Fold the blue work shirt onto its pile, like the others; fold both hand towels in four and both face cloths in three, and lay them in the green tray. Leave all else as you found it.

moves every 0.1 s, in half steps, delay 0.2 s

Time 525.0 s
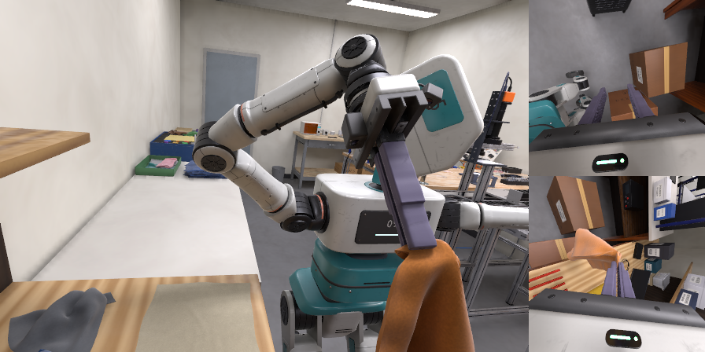C517 R544535306513570430487431428004e479528380 L663599355503599487514486402050e716563406

R564504530501486506500
R553504524501490504500
R536504517502494502500e518486503
R517502509500496502500
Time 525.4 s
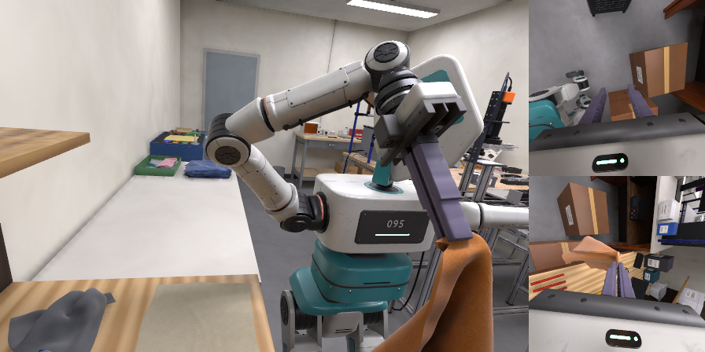C517 R558536313516572432498431427004e485524378 L663599355503599487514486402050e716563406

R504498503
hold
hold
hold
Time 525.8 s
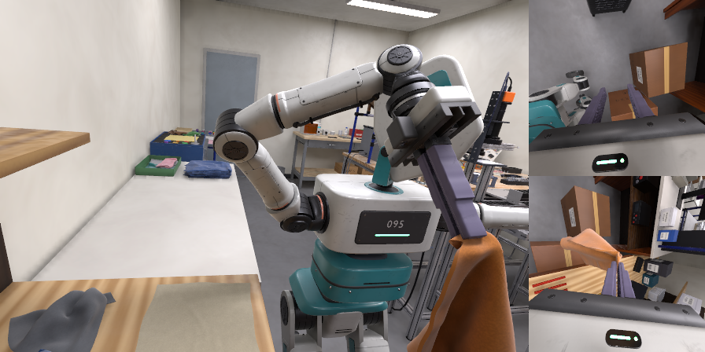C517 R562536315517572432500431427004e486522379 L663599355503599487514486402050e716563406

hold
B499500500
B496500500
R500500500 B492500500
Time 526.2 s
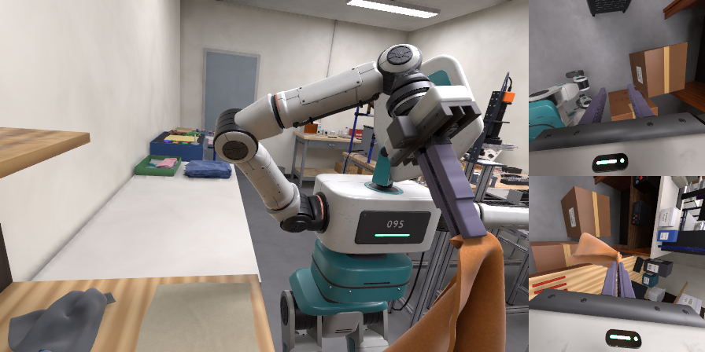C517 R562536315517572432500431427004e486523379 L663599355503599487514486402050e716563406

B488500500
B483500500
B479500500
B475500500
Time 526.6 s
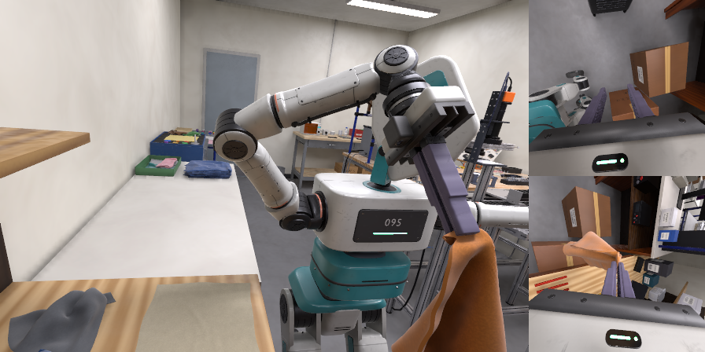C517 R561536319517572432500432427004e486523384 L662599359503599487514486402050e715563411

B472500500
B468500500
B464500500
B461500500
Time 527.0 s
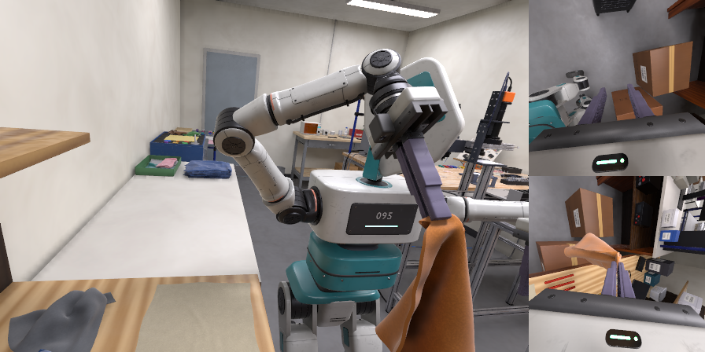C517 R559536330517572432500432427004e484523396 L661599370503599487514486402050e713563423

B457500500
B454500500
B451500500
B448500500
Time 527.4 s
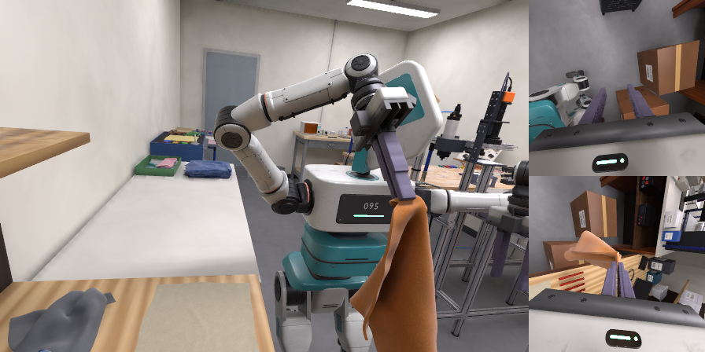C517 R556537348517572432500432427004e481523415 L658599388503599487514486402050e710563442

B445500500
B442500500
B440500500
B437500500
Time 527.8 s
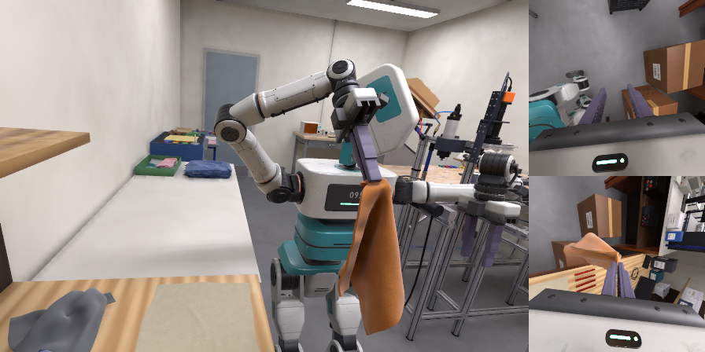C517 R552536371517572432500432427004e477523439 L654599411503599487514486402050e706563466

B435500500
B433500500
B432500500
B431500500
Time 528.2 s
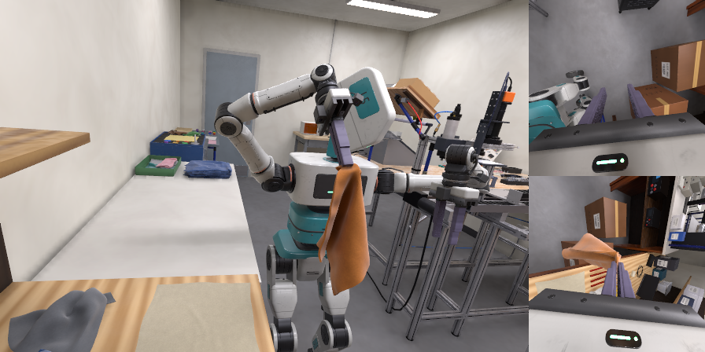C517 R548536399517572432500431427004e472523467 L649599439503599487514486402050e701563494

B429500500
B428500500
B427500499
B426500499
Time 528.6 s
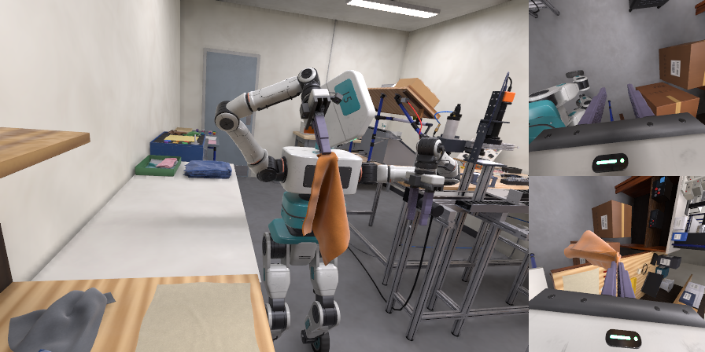C517 R543536430517572432500432427004e467523499 L644599470503599487514486402050e696563525

B426500500
B426500500
B426500500
B426500500
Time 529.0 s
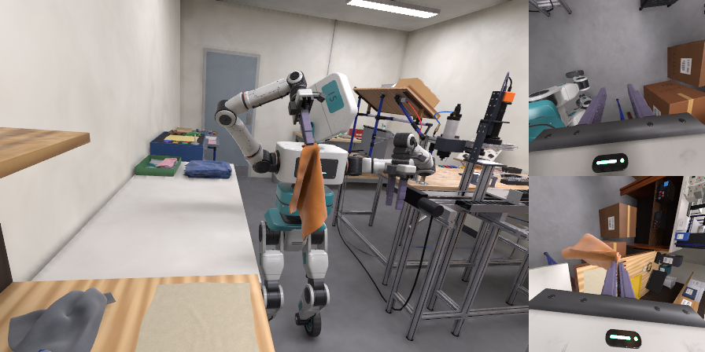C517 R537536463517572432500431427004e462523531 L639599503503599487514486402050e691563558

B427500500
B428500500
B428500500
B429500500
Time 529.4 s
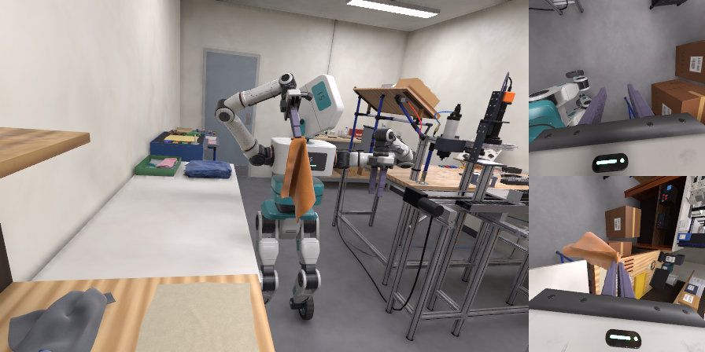C517 R532536495516572432500431427004e456523564 L634599535503599486514486402050e686563590

B431500500
B433500500
B435500500
B437500500
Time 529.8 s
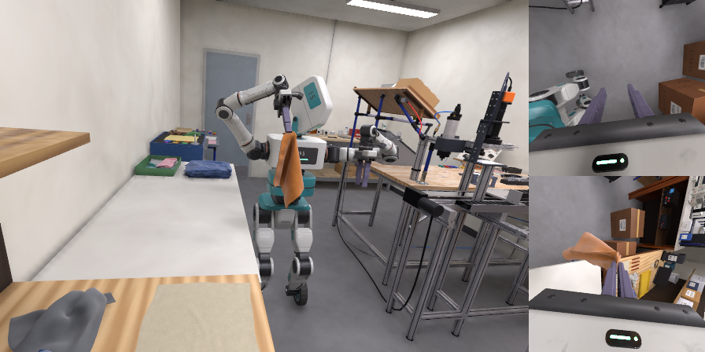C517 R527536526516572432500431427004e451523594 L629599566503599486514486402050e681563620

B439500500
B441500500
B444500500
B447500500
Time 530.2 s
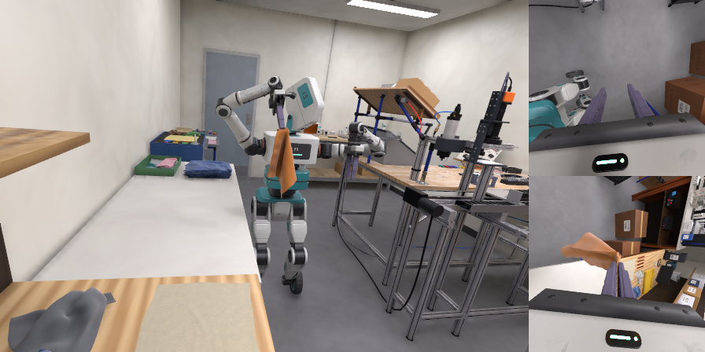C517 R523536554516572432500431427004e447523621 L624599593503599486514486402050e676563647

B450500500
B453500500
B456500500
B459500500
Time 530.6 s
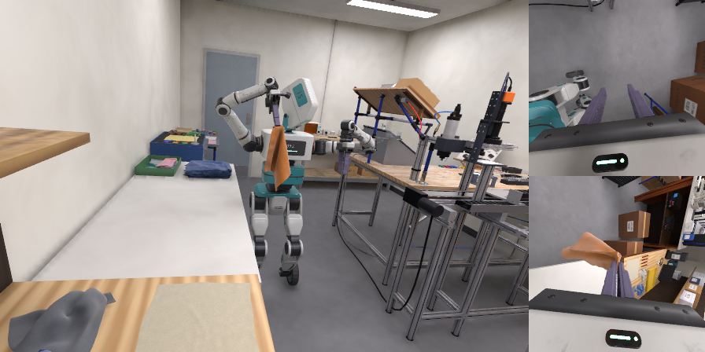C517 R519536577516572432500431427004e444523643 L621599616503599486514486402050e673563670

B463500500
B467500500
B471500500
B474500500
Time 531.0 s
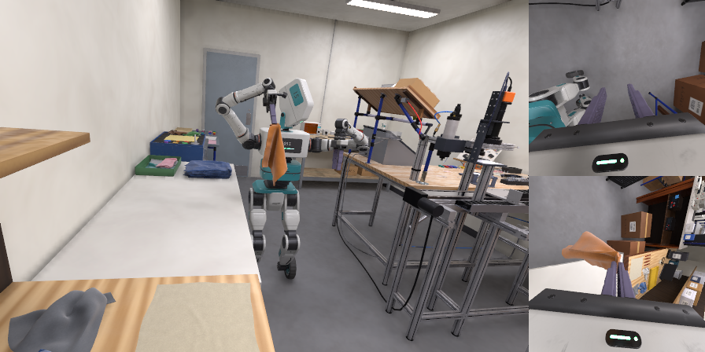C517 R516536594516572432500431427004e441523660 L618599634503599486514486402050e670563686

B478500500
B482500500
B486500500
B490500500
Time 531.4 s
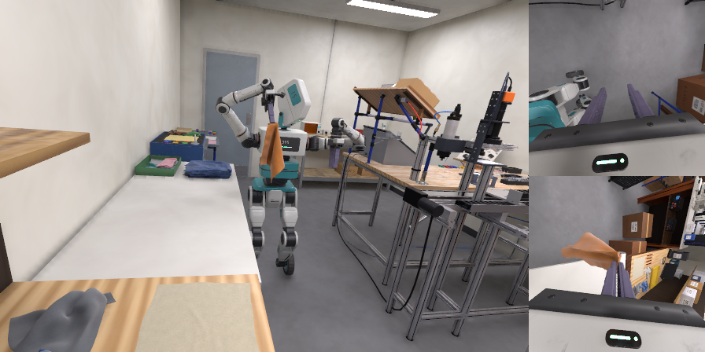C517 R514536605516572432500431427004e439523670 L616599645503599486514486402050e668563696

B494500500
hold
hold
hold
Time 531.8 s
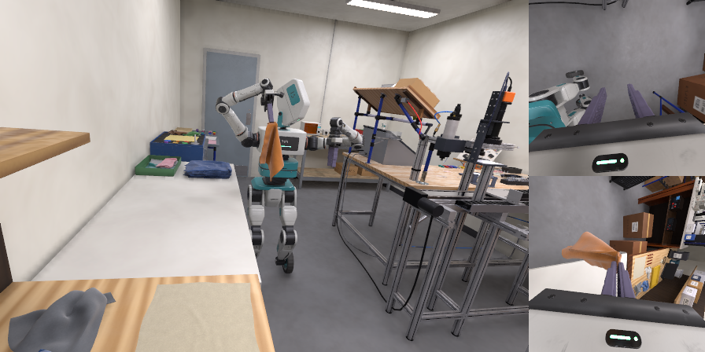C517 R514536609516572432500431427004e439523673 L615599648503599486514486402050e668563699

hold
hold
hold
hold
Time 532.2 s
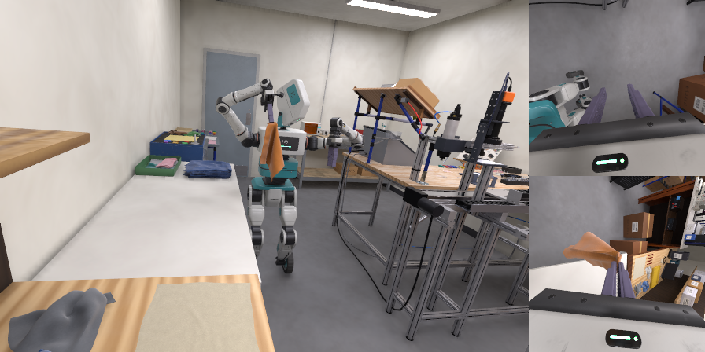C517 R514536608516572432500431427004e439523673 L615599648503599487514486402050e668563699

hold
hold
hold
hold
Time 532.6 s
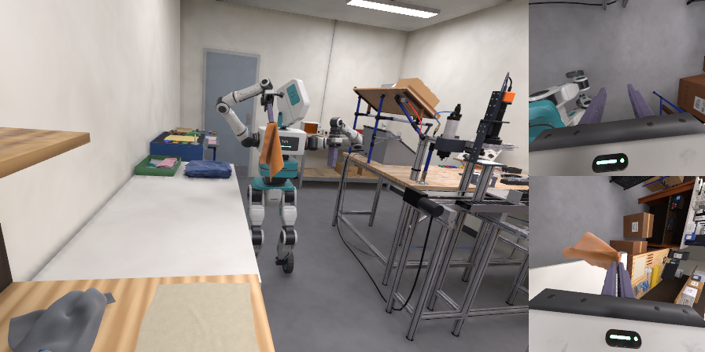C517 R514536608516572432500431427004e439523673 L615599648503599487514486402050e668563699

hold
hold
hold
hold
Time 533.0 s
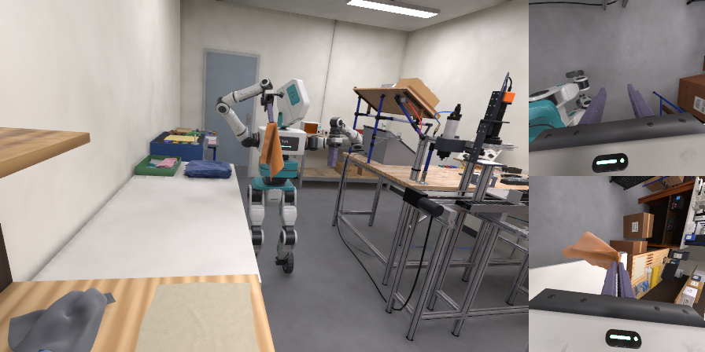C517 R514536608516572432500431427004e439523673 L615599648503599487514486402050e668563699

hold
hold
hold
hold
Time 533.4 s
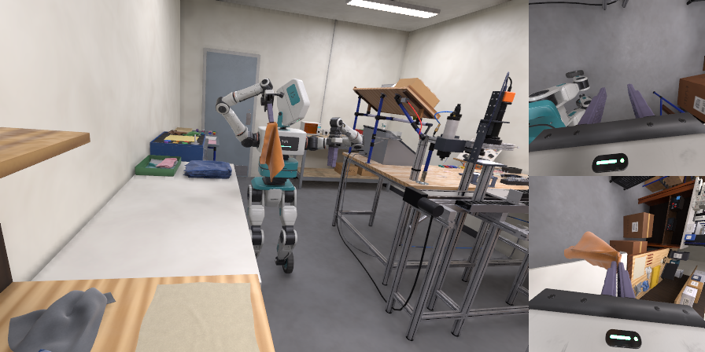C517 R514536608516572432500431427004e439523673 L615599648503599487514486402050e668563699

hold
hold
hold
hold
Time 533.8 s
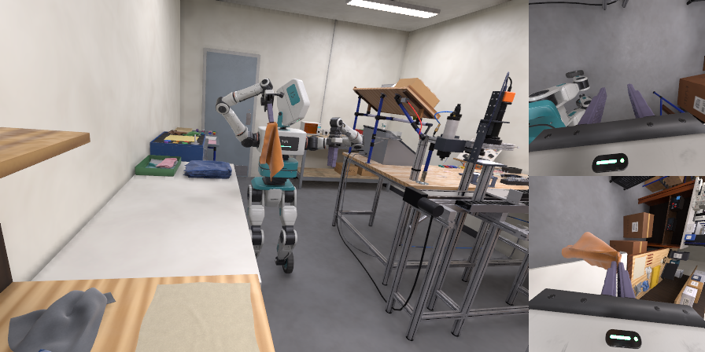C517 R514536608516572432500431427004e439523673 L615599648503599487514486402050e668563699

hold
hold
hold
hold
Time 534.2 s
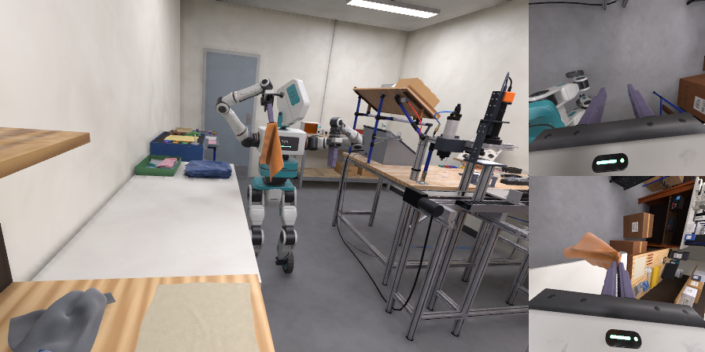C517 R514536608516572432500431427004e439523673 L615599648503599487514486402050e668563699

hold
hold
hold
hold
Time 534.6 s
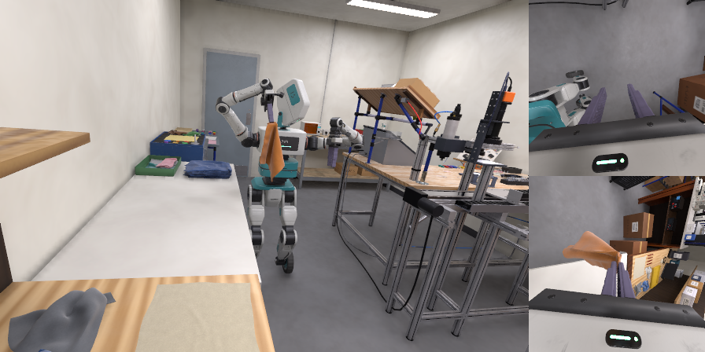C517 R514536608516572432500431427004e439523673 L615599648503599487514486402050e668563699

hold
hold
hold
hold
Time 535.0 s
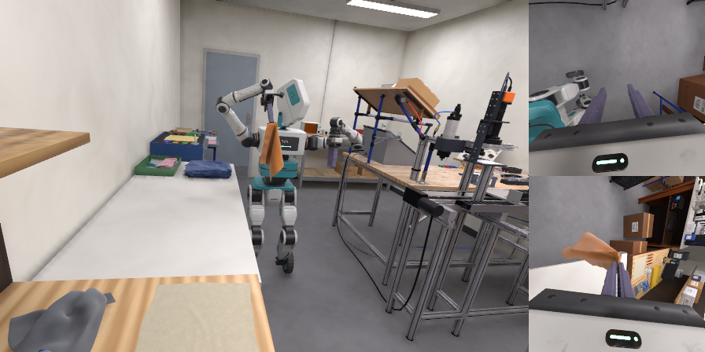C517 R514536608516572432500431427004e439523673 L615599648503599487514486402050e668563699

hold
hold
hold
hold
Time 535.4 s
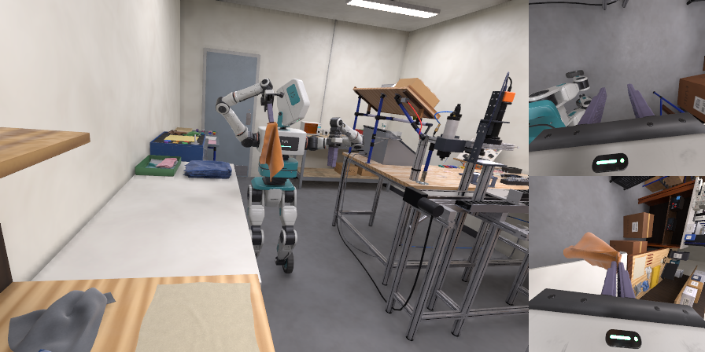C517 R514536608516572432500431427004e439523673 L615599648503599487514486402050e668563699

hold
hold
hold
hold
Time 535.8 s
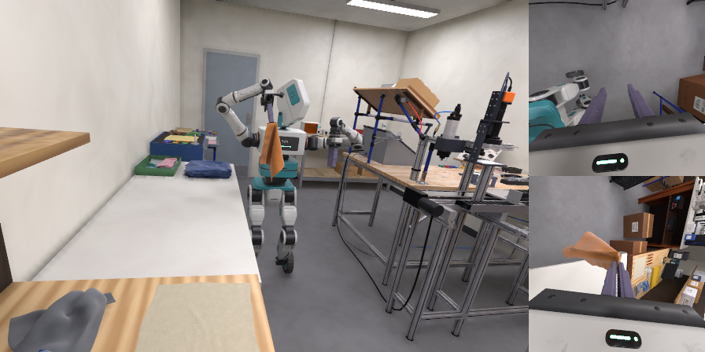C517 R514536608516572432500431427004e439523673 L615599648503599487514486402050e668563699

hold
hold
hold
hold
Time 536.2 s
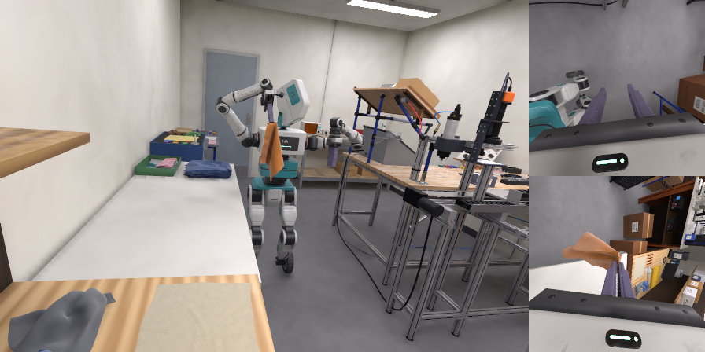C517 R514536608516572432500431427004e439523673 L615599648503599487514486402050e668563699

hold
hold
hold
hold
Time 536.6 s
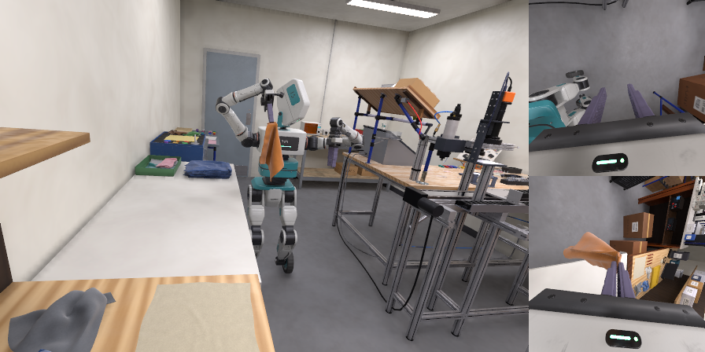C517 R514536608516572432500431427004e439523673 L615599648503599487514486402050e668563699

hold
hold
hold
hold
hold
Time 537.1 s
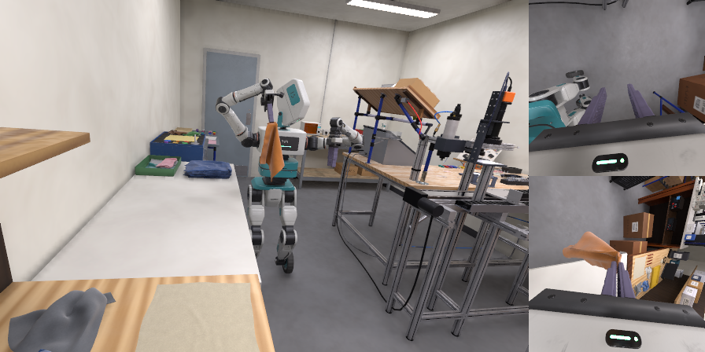C517 R514536608516572432500431427004e439523673 L615599648503599487514486402050e668563699

hold
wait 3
B500500499
B501500495
B504500487
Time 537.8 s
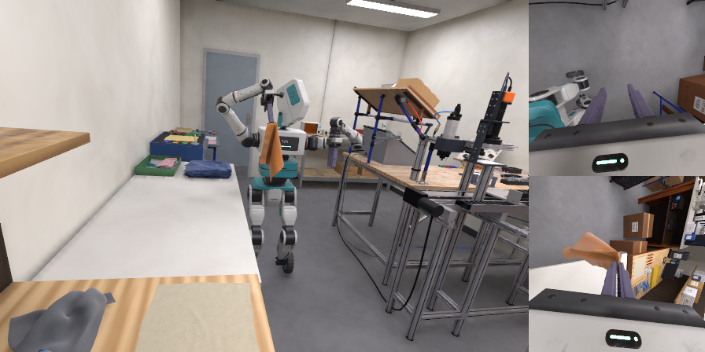C517 R514536608516572432500431427004e439523673 L615599648503599487514486402050e668563699

B508500478
B510500469
L498500498 B513499462
R498500502 B515499455
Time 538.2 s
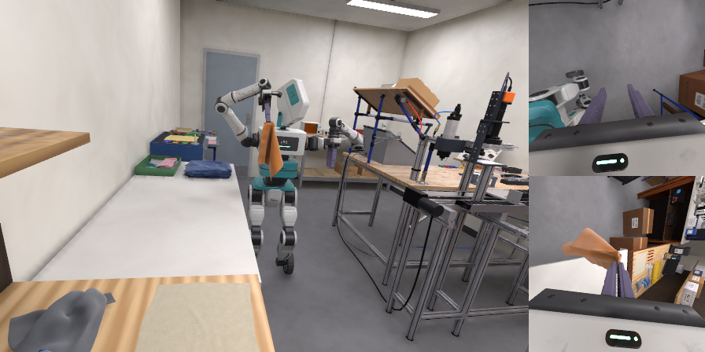C517 R507536607512572431495431427004e436523676 L610599640502599486508486401050e666563688

R496500499 B517499448
B519499442
B521499437
R498500500500502500500 L498500498 B522499432
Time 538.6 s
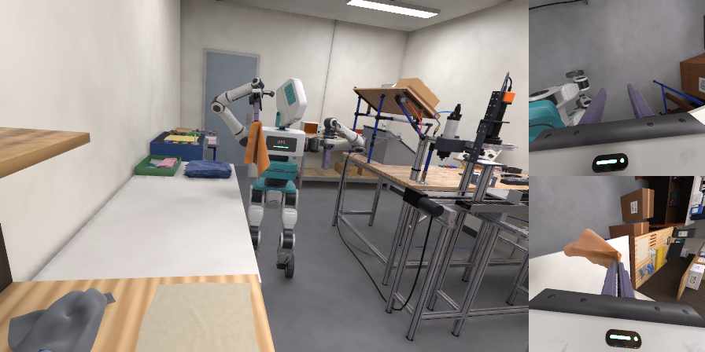C517 R487536606501572430484431429004e428523686 L595599622500599486492486401050e658563660

B524499427
B525498424
B526498422
B526498420
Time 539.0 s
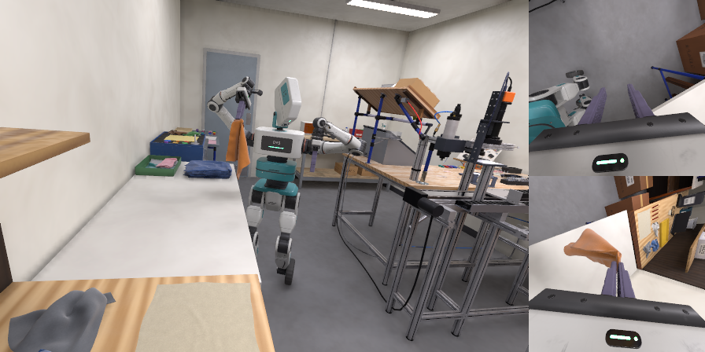C517 R461536610485572432469431434004e421523700 L570599601497599487471486405050e639563625

L500500502 B526498419
B527498420
B526498421
B525498423
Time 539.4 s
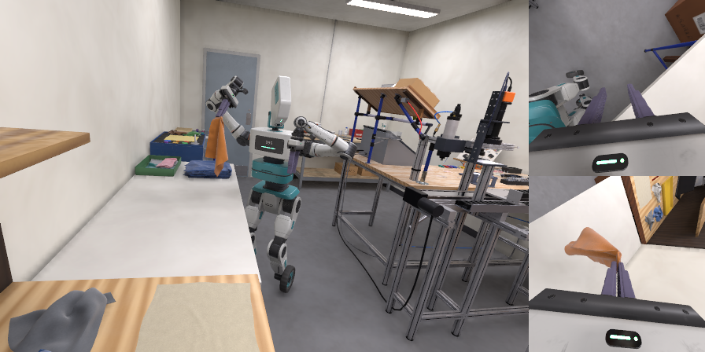C517 R434536620469572438453431444004e417523718 L537599586494599488448486416050e610563591

B524498425
B524499429
B522499434
B520499439
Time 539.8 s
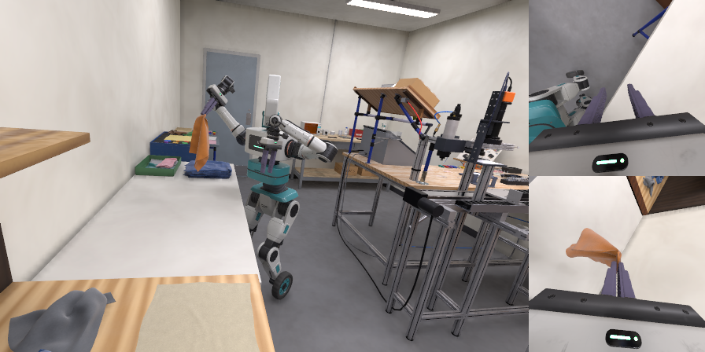C517 R411536636455572446442431457004e418523735 L503599579491599490430487430050e576563567

B518499444
B516499451
B514499458
R502500498 L502500498 B511500466
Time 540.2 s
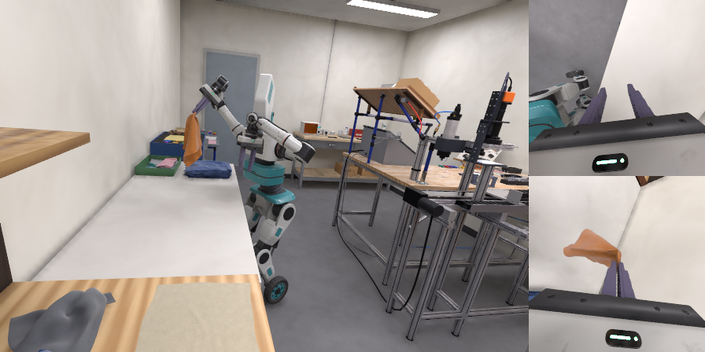C517 R397536651447572455435431467004e421523747 L478599578490599491419487443050e547563554

B509500474
B506500482
B503500490
R500500498 L502500500
